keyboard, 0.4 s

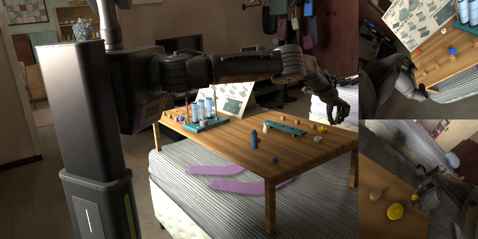R 565 433 1097, 0 100 0, 93 0 36, 16, tips 13 24 104, 20 53 105, 5 52 105, -8 34 54, -18 33 49. L -180 346 1479, 0 100 0, -79 0 -62, 24, tips 13 -14 90, 13 -64 91, 5 -37 62, -8 -34 56, -18 -33 50. Base. Camera 698, -3 31 95, 99 10 0

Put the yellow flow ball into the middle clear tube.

R> a80 r22 w38 q8 x4
